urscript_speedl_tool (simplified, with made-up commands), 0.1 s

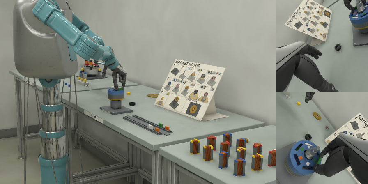R -96 416 2157, 1 100 -1, 70 0 71, 13, tips 15 28 125, 15 67 126, 6 45 63. L -153 398 2430, 0 100 0, -95 0 32, 96, tips 15 13 123, 22 -106 124, 4 -106 125. Base. Camera 551, 0 20 98, 100 -1 0

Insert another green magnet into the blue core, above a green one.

right: speedl(in_tool([0.000, 0.000, 0.000, 0.00, 0.00, 0.00]), a=5)
right: rq_move(212)
right: set_thumb([0.000, -0.013, 0.001])
right: set_index([-0.001, 0.023, 0.000])
right: set_middle([0.000, 0.000, 0.000])
left: speedl(in_tool([0.000, 0.000, 0.000, 0.00, 0.00, 0.00]), a=5)
left: rq_move(0)
left: set_thumb([0.000, 0.000, 0.000])
left: set_index([0.000, 0.000, 0.000])
left: set_middle([0.000, 0.000, 0.000])
set_base([0.000, 0.000, 0.00])
